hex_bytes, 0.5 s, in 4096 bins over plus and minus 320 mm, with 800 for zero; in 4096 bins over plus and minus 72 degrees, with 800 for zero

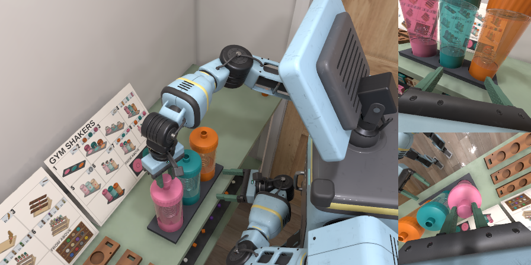R -96 847 595, 0 100 0, -72 0 -70, 32. L 83 1051 717, -94 22 24, 25 0 97, 96. Base. Camera 1106, 0 74 68, 100 0 0

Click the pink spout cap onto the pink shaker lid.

7F47FF8A7800800800CEF8008008008008008001FF800800800
